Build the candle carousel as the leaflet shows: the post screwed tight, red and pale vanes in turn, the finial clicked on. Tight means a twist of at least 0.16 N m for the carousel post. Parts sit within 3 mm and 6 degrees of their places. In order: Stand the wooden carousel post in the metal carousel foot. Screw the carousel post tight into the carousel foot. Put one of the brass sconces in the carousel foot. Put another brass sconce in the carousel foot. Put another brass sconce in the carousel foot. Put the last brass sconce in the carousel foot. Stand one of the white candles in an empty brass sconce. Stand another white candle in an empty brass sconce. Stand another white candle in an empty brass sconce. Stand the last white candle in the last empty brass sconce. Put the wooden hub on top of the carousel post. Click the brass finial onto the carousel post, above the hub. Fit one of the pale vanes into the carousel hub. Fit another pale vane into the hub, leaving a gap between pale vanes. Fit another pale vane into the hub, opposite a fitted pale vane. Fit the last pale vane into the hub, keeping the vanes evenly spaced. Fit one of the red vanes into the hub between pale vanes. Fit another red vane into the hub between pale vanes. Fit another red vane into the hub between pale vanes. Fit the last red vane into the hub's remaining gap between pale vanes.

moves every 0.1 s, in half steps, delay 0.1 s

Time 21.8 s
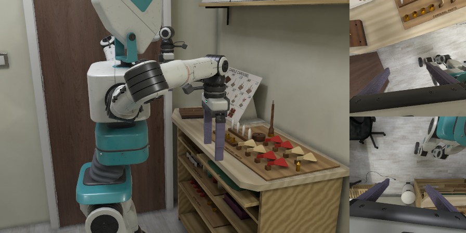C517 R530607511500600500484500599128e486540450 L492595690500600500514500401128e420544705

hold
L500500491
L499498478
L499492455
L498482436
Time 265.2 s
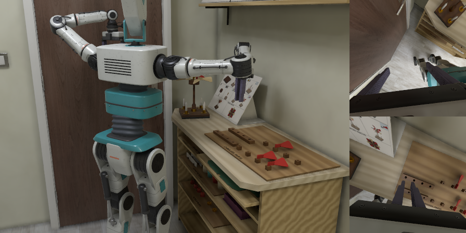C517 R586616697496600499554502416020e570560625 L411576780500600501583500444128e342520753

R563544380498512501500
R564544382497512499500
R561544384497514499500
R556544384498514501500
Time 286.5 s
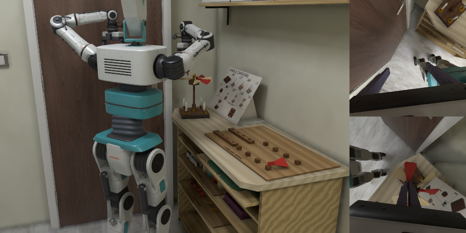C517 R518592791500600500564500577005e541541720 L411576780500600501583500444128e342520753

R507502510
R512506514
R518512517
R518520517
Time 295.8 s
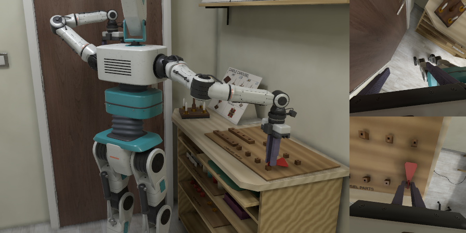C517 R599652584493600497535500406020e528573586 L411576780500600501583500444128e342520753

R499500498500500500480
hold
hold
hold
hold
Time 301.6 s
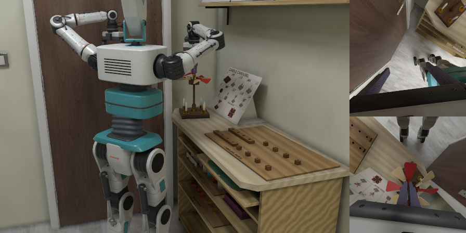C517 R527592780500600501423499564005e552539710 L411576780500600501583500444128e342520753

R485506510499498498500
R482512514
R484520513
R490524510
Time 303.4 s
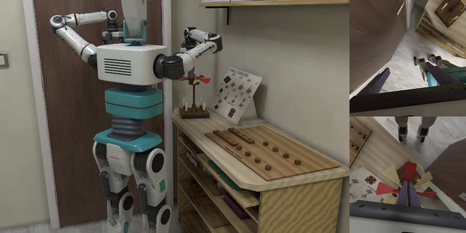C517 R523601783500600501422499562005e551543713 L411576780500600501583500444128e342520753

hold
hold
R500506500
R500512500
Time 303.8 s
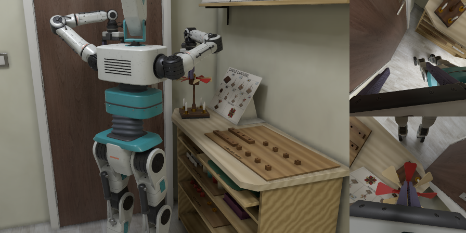C517 R523602783500600501422499562005e551544713 L411576780500600501583500444128e342520753

R501510502
R501506502
hold
hold
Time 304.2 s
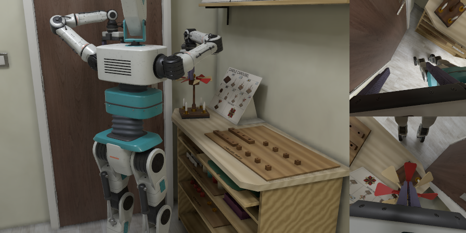C517 R523603783500600501422499562005e551544713 L411576780500600501583500444128e342520753

R501504502500500500514
R501504502500500500505
hold
hold
hold
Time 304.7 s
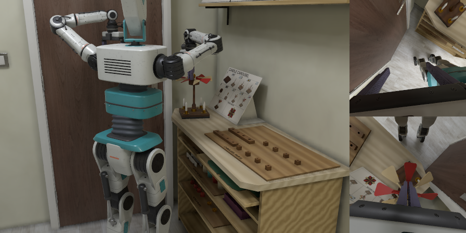C517 R523603783500600501422500562015e551544713 L411576780500600501583500444128e342520753

hold
hold
hold
hold
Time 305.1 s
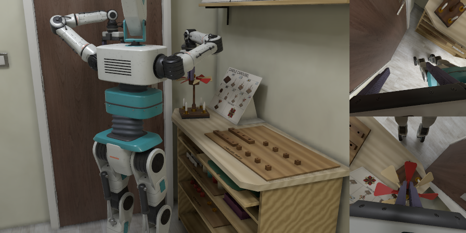C517 R523603783500600501422500562009e551545714 L411576780500600501583500444128e342520753

hold
hold
R500484500
R501466497
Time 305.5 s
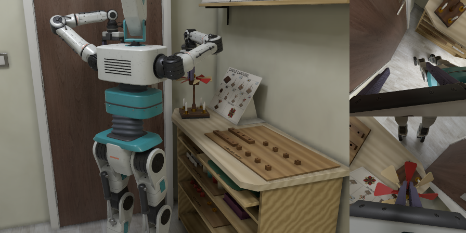C517 R523602783500600501422500562009e551544713 L411576780500600501583500444128e342520753

R503446489
R509430475500500500540
R518420445500500500540
R529420414500500500540e539454432
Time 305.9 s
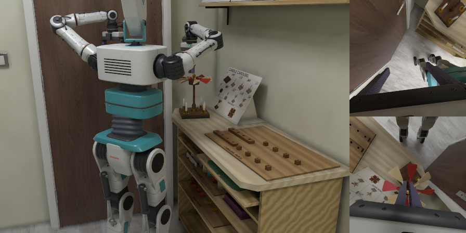C517 R525590779500600501422499562009e551539711 L411576781500600501583500444128e342520753

R540430395500500500540e545448406
R545446384497500499540e547460396
R541462381496500500540e540470393
R535476386496500502540e535484395
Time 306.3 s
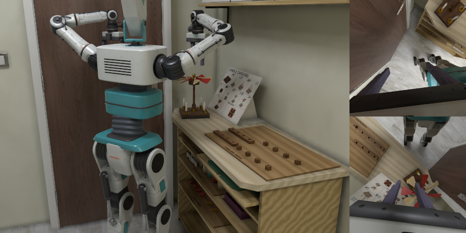C517 R533576756501600502422500562049e561530692 L411576780500600501583500444128e342520753

R531494404498500501540
R526512425498500501540
R515522456496500500532
R507524483
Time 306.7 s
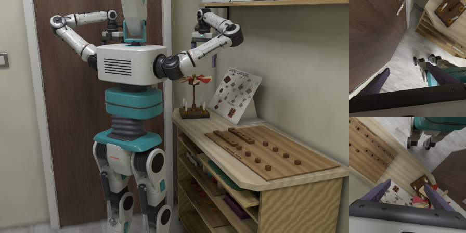C517 R540576737500600502422499562126e568530672 L411576780500600501583500444128e342520753

R502516495
hold
hold
hold
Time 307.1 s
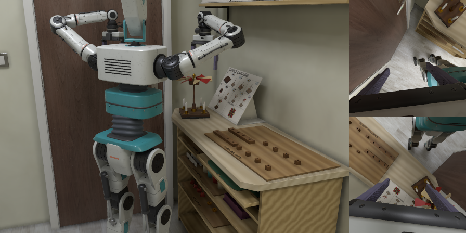C517 R540578736501600500422500562128e570532670 L411576780500600501583500444128e342520753

hold
hold
hold
hold
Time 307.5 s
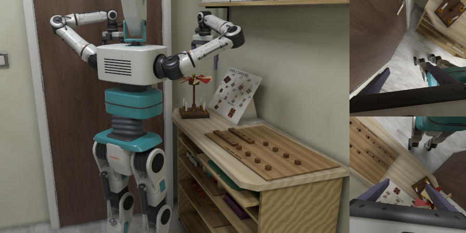C517 R540578736501600500422501562128e570532670 L411576780500600501583500444128e342520753

hold
hold
hold
hold
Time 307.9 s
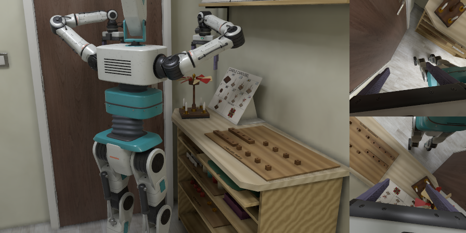C517 R540578736501600500422501562128e570532670 L411576780500600501583500444128e342520753

done
